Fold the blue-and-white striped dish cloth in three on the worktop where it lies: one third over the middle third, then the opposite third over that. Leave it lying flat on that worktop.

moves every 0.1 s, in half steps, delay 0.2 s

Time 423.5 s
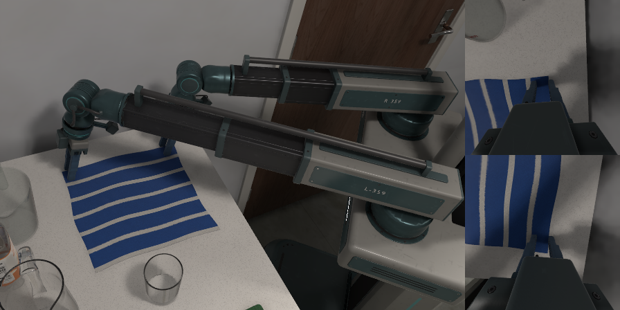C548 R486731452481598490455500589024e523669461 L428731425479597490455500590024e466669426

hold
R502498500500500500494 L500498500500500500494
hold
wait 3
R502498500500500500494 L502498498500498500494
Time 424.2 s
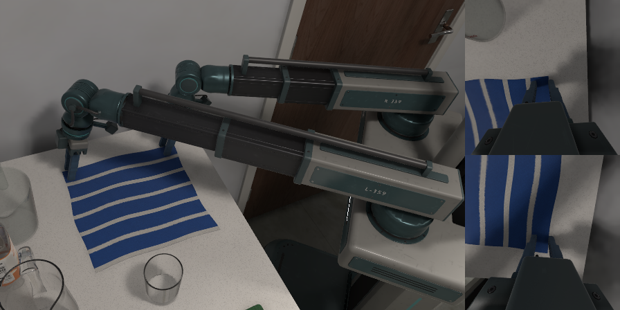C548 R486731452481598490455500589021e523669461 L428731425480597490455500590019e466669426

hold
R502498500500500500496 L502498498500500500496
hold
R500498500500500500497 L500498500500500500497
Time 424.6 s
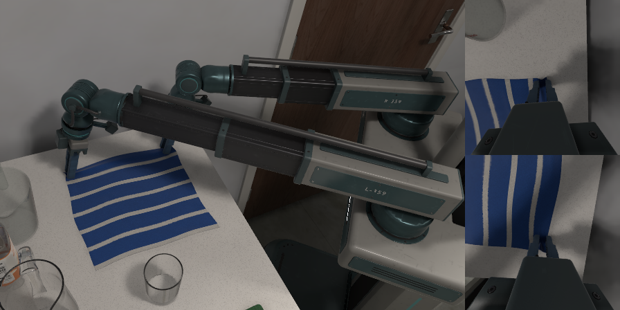C548 R487731452481598490455500589008e523669461 L428731425480597490455499589008e466669426

hold
R500498500500500500497
hold
L500498498500500500497
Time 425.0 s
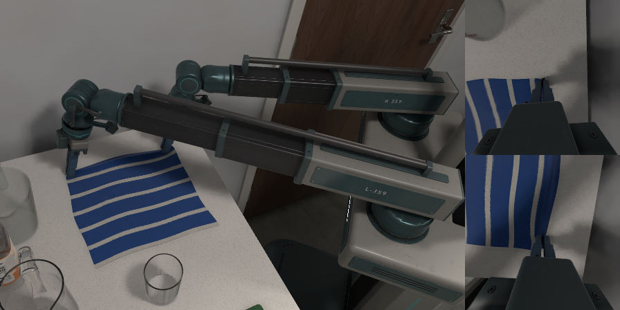C548 R487731452481598490455500589002e523669461 L428730425480598491455499589003e466669426

hold
hold
R500496500499500508504 L500496498499500508504
R502490500499500516500 L500490498497500516500
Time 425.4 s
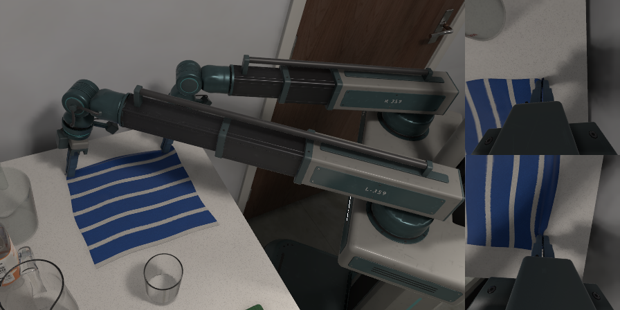C548 R487731452481598490455500589002e523669461 L428730425480597491455499589003e466669426

R502484498502500525500 L501484496502502525500
R505478497507502530500 L503478492507502530500
R507474491513504530500 L506474489513502530500
R510472487518504529500 L508470487518504529500
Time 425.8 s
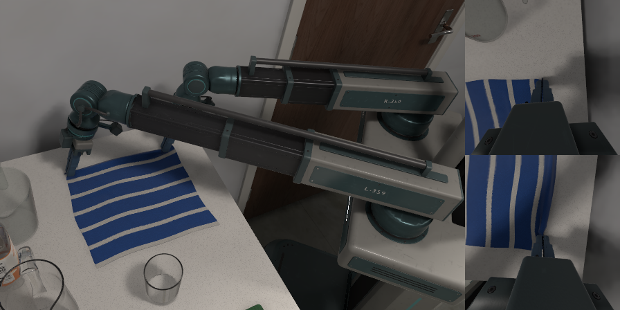C548 R486729452469595491455494589002e532669460 L428729424468594492456493590002e475669424

R511472483522506526500 L509470483520506526500
R514470478525506522500 L511470480525506522500
R519470467527506521500 L518470466525506520500
R526468453525506518500 L524468453523506520500
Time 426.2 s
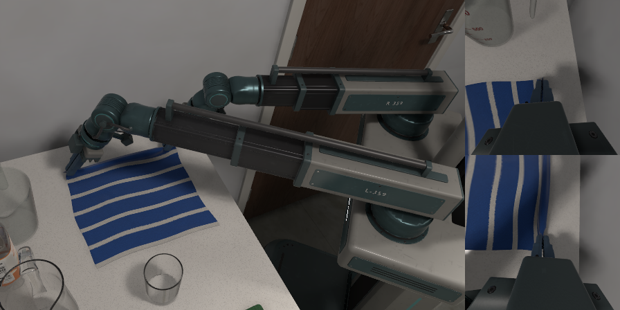C548 R488724449451587505462473588002e544669449 L430724421451587505462473589002e487669413

R532474440516504515500 L532472440516504515500
R535484433507502509500 L537482433509502509500
R538500429500500498500 L538498429500500498500
R538516429496500487500 L538514429496500489500
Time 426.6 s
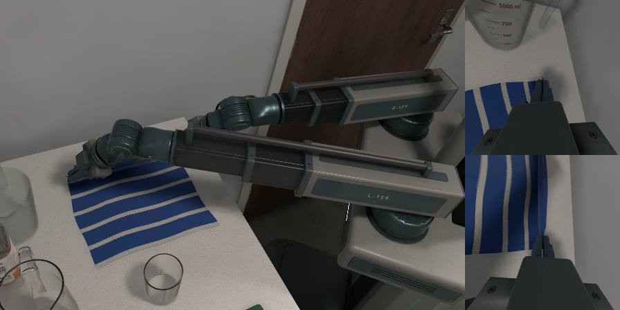C548 R493719438441579519469457584002e554669434 L435719411441579519469457585002e498669396

R531528442492500476500 L530526442493500479500
R523534459491500470500 L523532459490498472500
R514530478490500472500 L512530478490498472500
R508524489492500476500 L507524491492500476500
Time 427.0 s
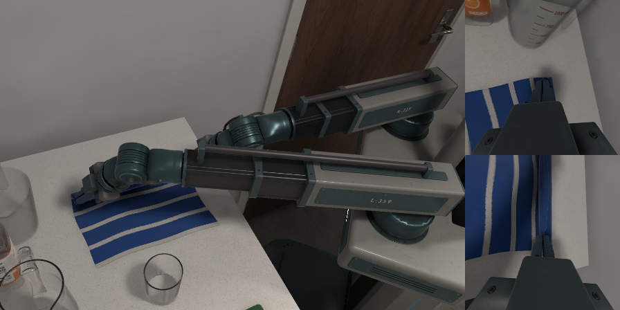C548 R500723425450585516465463586002e552669426 L442723397449585517465462586002e498669388

R505516497493500481500 L505514497493500481500
R504508501494500485500 L504508501494500485500
R504504501
L502498500
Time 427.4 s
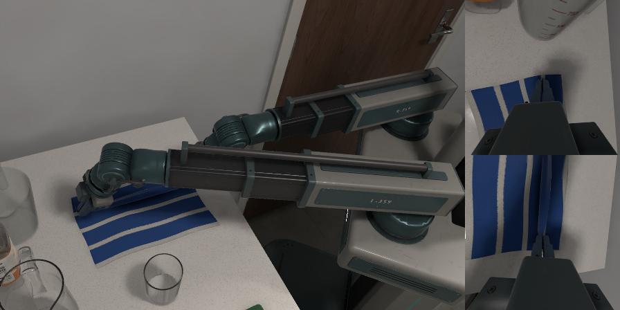C548 R501728423464593512459474588002e545669426 L443728395464592511460473587002e490669389

R502498500500500500500
L502496500
hold
hold
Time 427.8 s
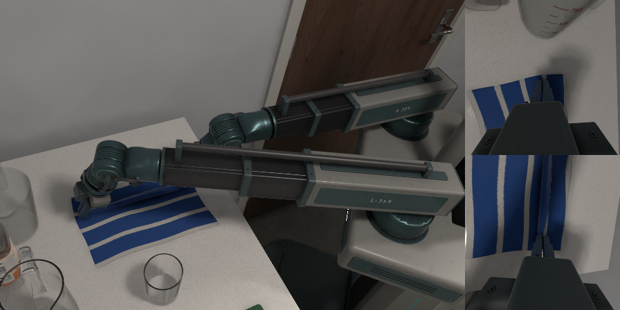C548 R501728422466594511459475588002e545669426 L443728395466593511459475588002e490669389

R504496503500500500522 L502496500500500500522
hold
hold
hold
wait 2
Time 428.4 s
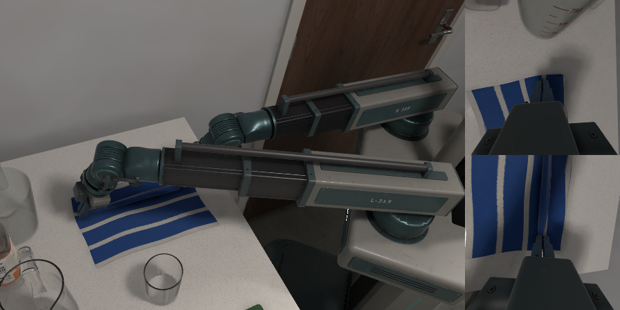C548 R501728423466594511459475588011e545669426 L443728395466593511459475588008e490669389

hold
hold
R502496498498496502500 L504496501498500502500
R505496495491490503500 L507496497491498503500
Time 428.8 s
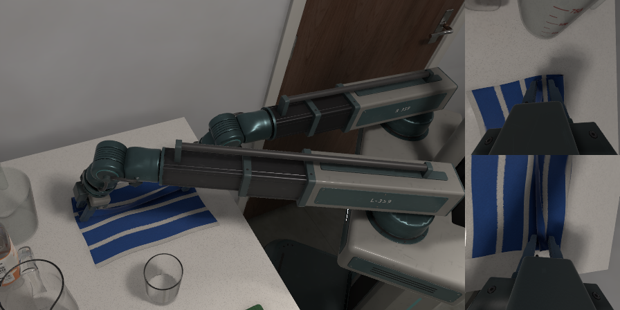C548 R501728423467594511459475588024e545669426 L443728395466593511459475588024e490669389

R507498493486484502500 L507496493486498502500
R510498489482480499500 L510498487480496501500
R511498483478476499500 L511498483476496498500
R513496482477474494500 L515496480476496496500
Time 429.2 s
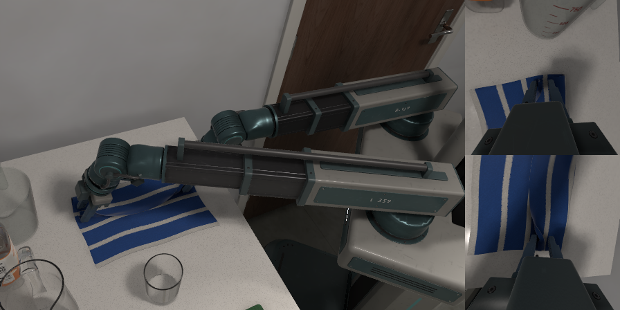C548 R502728421465594501452481586024e547669431 L443728394465593504459481589024e491669392

R519496473479474493500 L519496471479496495500
R527498458483478491500 L527496456483496495500
R535498443489486492500 L536498441488498496500
R541498432 L542496430494498497500
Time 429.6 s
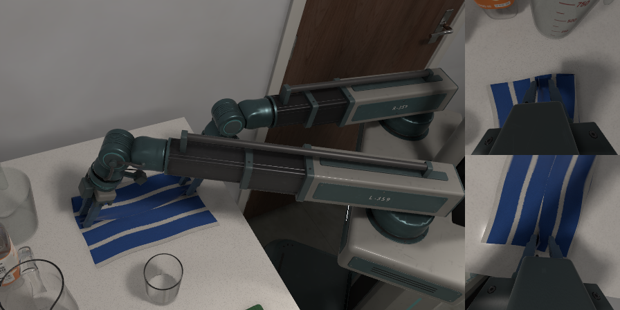C548 R505728416471594481437496577024e546669436 L446728389468594488456496589024e493669395

R544498428500498498500 L545496424
R544498428 L544498426500500498500
R536502439503500494500 L536502439503500494500
R522506461508500489500 L522506461506500487500
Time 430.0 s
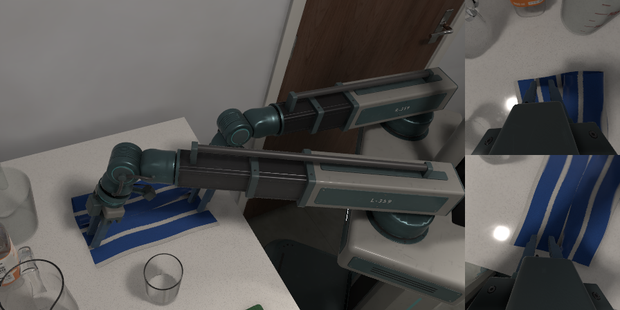C548 R512729404475594478433500574024e550669429 L453728376469594484454500589024e498669387

R511508483512500488500 L511508482506500485500
R505506497510500489500 L505506495506500487500
R504502501506500491500 L504502501504500490500
R502500502 L504498503503500496500
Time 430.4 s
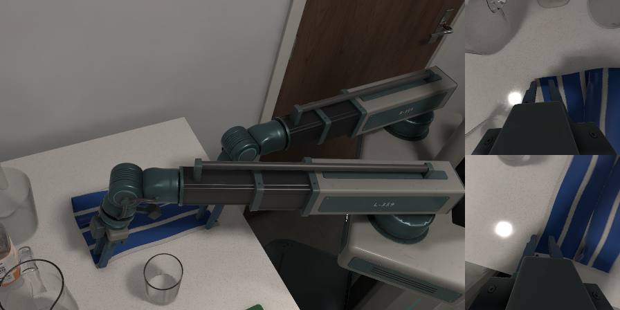C548 R517730395481597484433499574024e550669417 L458730366477597488455500589024e498669376

L502498502
hold
L502498502
R502498500500500502494 L502498502500500500494
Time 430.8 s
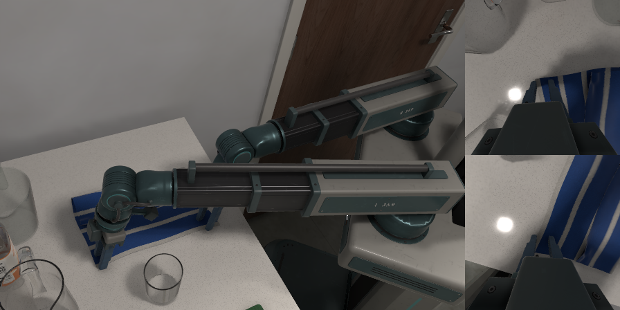C548 R517731395484598485433500574024e548669417 L459731366480597490455500589024e496669376

hold
hold
R500498502500500500494
R500498502500500500494
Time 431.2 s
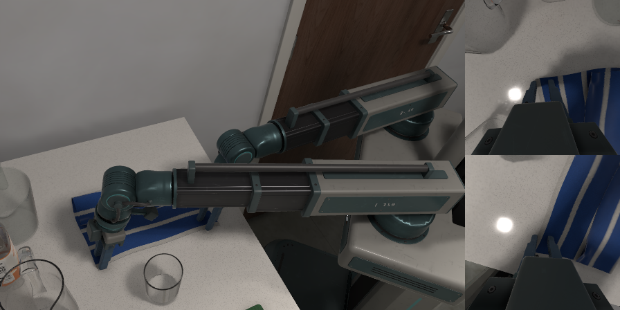C548 R517731395484598485433500574018e549669417 L459731366480597490455500589024e496669376

R500498502500500500494 L502498502500500500494
R502498502500500500496
R502498502500500500497 L500498502500500502496
hold
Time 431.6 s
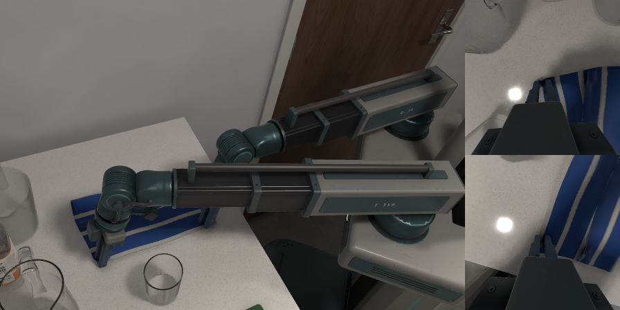C548 R517731395484598485433500574007e548669417 L459731366480598490455500589013e496669376

R500498500500500500497 L500498500500500500497
hold
L500498500498500500497
hold
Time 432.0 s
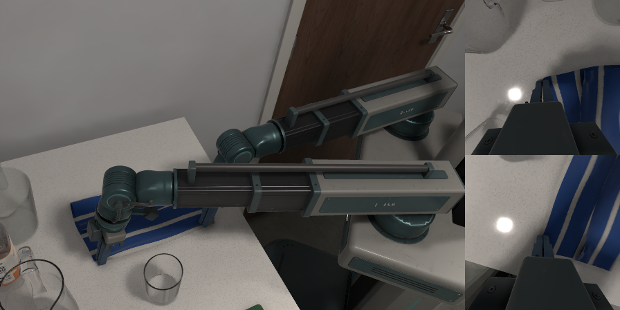C548 R517731395484598485433500574001e548669417 L459731366480598490455500589003e496669376

hold
R502494502493500505500 L500494500493500507504
R502490502486500510500 L500488502486498512500
R503484507478498511500 L499482506477498515500
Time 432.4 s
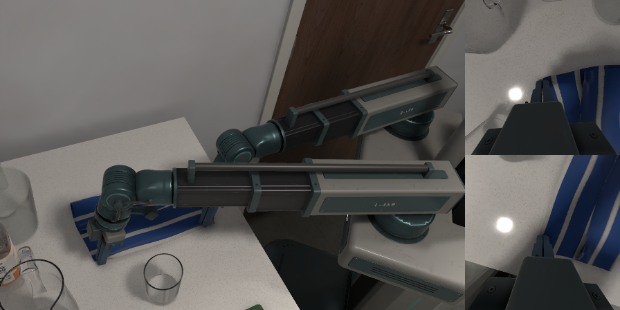C548 R516730395483597484433501574001e549669418 L459730366479597488455501589002e497669377

R501478508472498510500 L499476508472498512500
R498474514469500505500 L496472512467496507500
R496472515469500501500 L494470515465494503500
R491474521470500497500 L491470521466494497500
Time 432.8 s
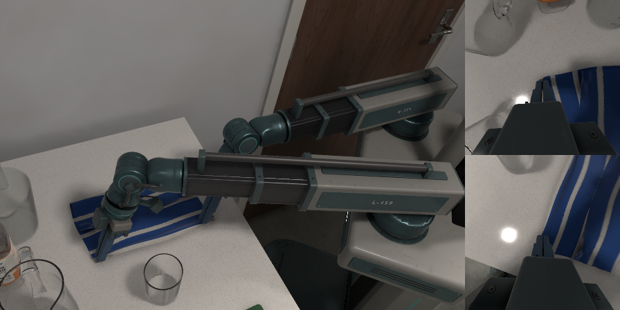C548 R516727396477592469432508573001e552670425 L458728367473592473453512588002e501670384

R487472528471502493500 L488470526467494491500
R483472544471504491500 L480470539469494491500
R477470557473506490500 L475470553473494492500
R471476568479510491500 L470474564480496497500
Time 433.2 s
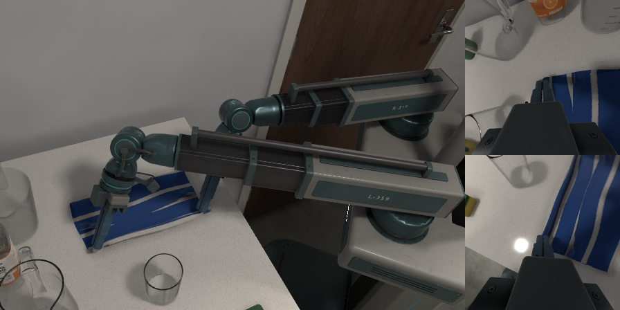C548 R513722402480583448434528570001e549669442 L455722373478583448450536579002e494669404

R468484574487512492500 L467482570488498500500
R466498576497514491500 L464496573500500500500
R468510574506514487500 L464508571509500497500
R472522564517512484500 L470522562519500495500
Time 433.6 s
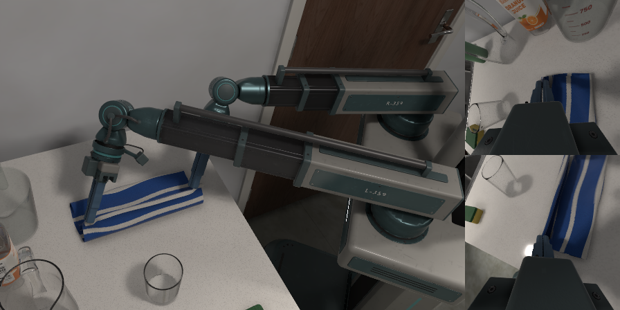C548 R506719417481578441442539572001e543669458 L448719388481578441450544574002e485669420

R478530551525508486500 L476530547528500492500
R487530530526506488500 L487528528528502492500
R496524515524504492500 L494522513525502494500
R501516506519502493500 L499516504519500495500
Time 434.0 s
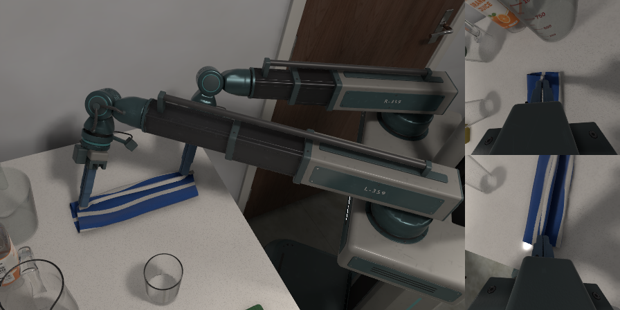C548 R500725428485588454451534580001e535669460 L443724398485587453452535580002e477669422

R503510505513500494500 L500510500515500496500
R502504502509500497500 L500504500
hold
hold
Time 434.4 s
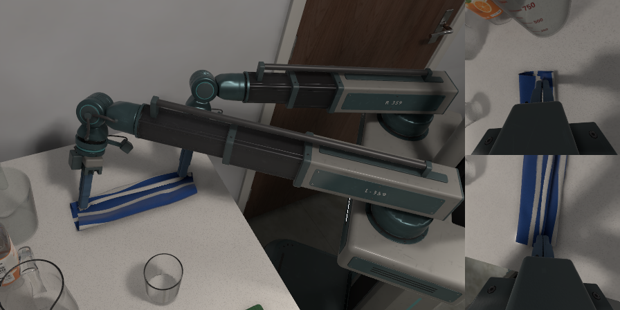C548 R500727429488592463453527584001e532669456 L442727399488592462453528584002e475669418

hold
R504496501500500500527 L502496498500500500526
hold
hold
hold
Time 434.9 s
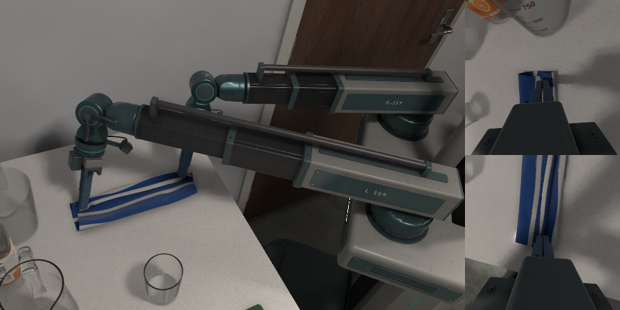C548 R500728428488592464453527584001e533669455 L442727399488592462453528584004e475669418

hold
hold
R500496502501500504500 L502498502503500505500
R497498508506502511500 L499498506508502511500
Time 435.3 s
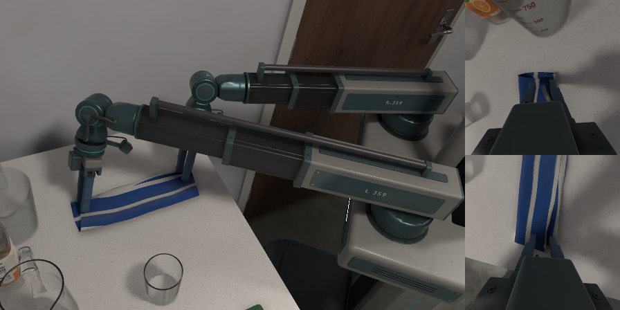C548 R500728429488592464453527584027e533669455 L442727399488592462453528584028e475669418

R496498514511504518500 L496498514513506518500
R493498521519506523500 L493498521519506523500
R490498527521506522500 L490498527523506524500
R487498528520504517500 L487498530521506518500
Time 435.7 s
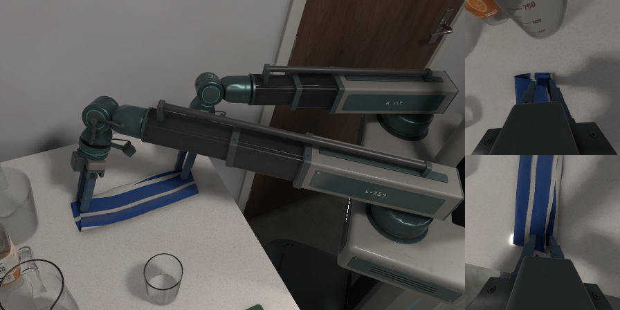C548 R499728431477593471453515587027e538669454 L441728401476593471453515587028e481669415

R488498526517504511500 L487498528517504511500
R490498525 L490496525509502506500
R493502517507502497500 L493500517507502497500
R498508510508500487500 L498508510508500487500
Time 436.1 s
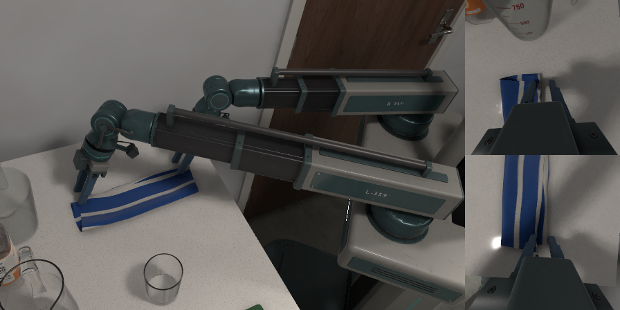C548 R496728437468593483454501589027e541669453 L438728407467593483454500589028e484669414

R502510502508500485500 L500510500508500485500
R502504500506500491500 L502504498506500491500
hold
hold
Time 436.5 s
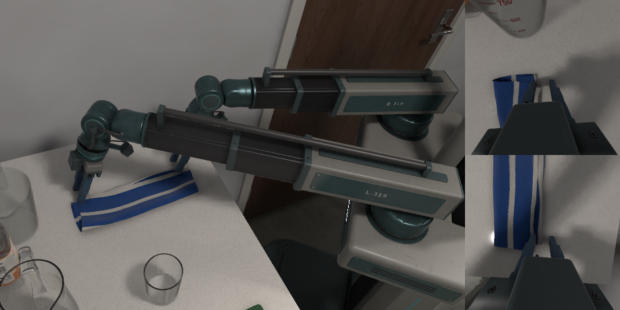C548 R495730438476596487455500589027e535669451 L437730408475596488455499589028e479669412

L502496500
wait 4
R500494500 L502492500
R500484500e498486500 L502482500e500486500
R502468500e500472500 L502468500e498472500
R504454501e502460502 L502454500e500460500
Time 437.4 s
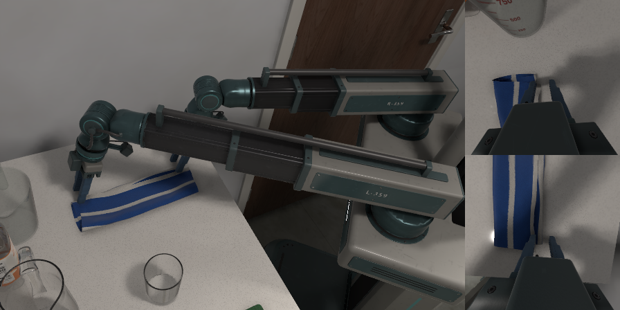C548 R495729438476596488454500589027e535668451 L438729408475596488455500589028e479668412

R504442501e504454503 L502442500e504454503
R502436500e505454505 L502436500e506454503
R502438500e504454503 L502438500e506454503
R502438500e502454502 L502438500e502454502
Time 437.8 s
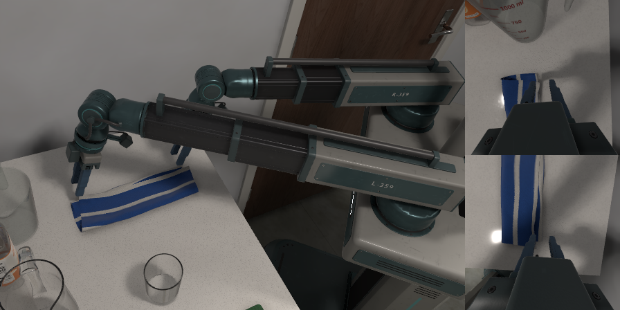C548 R496719438475596487454500589027e536659451 L438719408474596487455500589028e479659412

R502438500e500454502 L502438500e502454500
R502440500e500454502 L502438500e502454500
R502442500e498454502 L502440500e500454500
R502440500e498454502 L502440500e500454500
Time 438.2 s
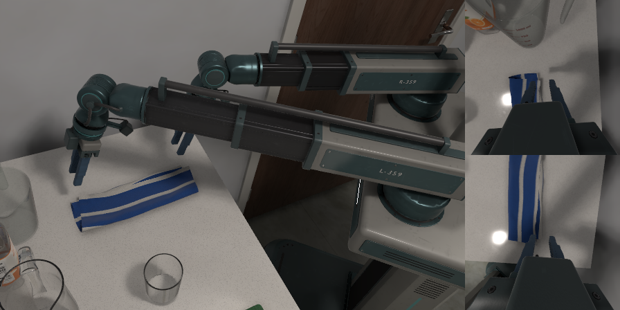C548 R496709438474596487454500589027e536649451 L438709408473596487455500589028e480649413

R502442500e500454502 L502442500e500454500
R502448500e496454499 L502448500e496454499
R502462500e492462499 L502460500e494462497
R502480500
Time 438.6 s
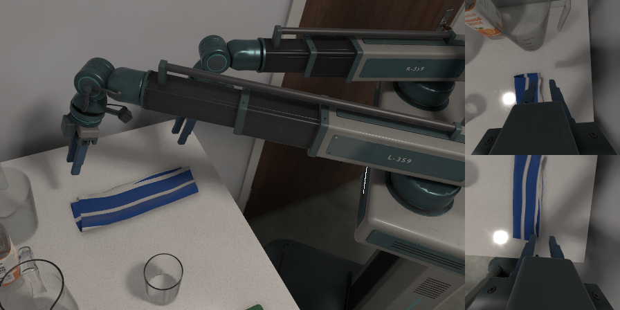C548 R496700438475596487454500589027e536639451 L437699408474596487455500589028e479639412

hold
hold
hold
hold
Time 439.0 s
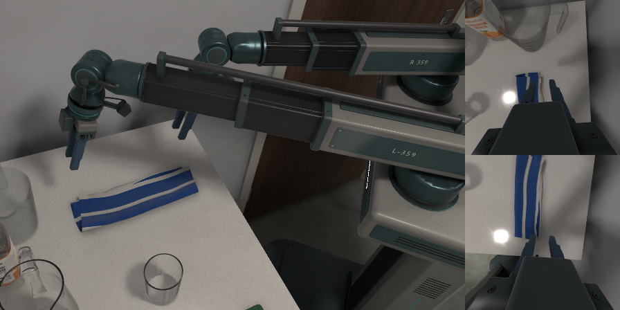C548 R495697438476596488454500589027e535637451 L437697408475596488455499589028e479637412

hold
hold
hold
hold
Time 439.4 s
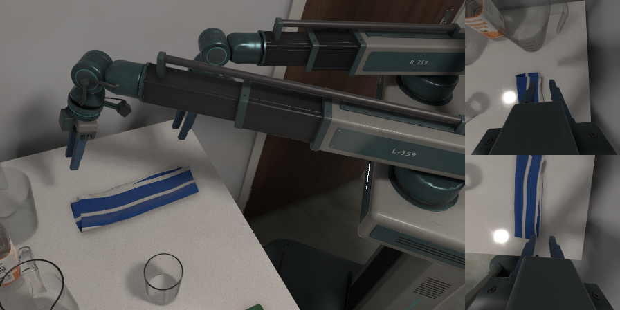C548 R496697438476596488454500589027e535637451 L437697408475596488455499589028e479637412

hold
hold
hold
hold
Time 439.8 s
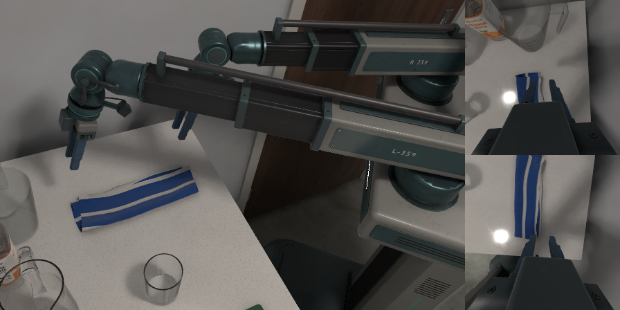C548 R496697438476596488454500589027e535637451 L437697408475596488455499589028e479637412

done
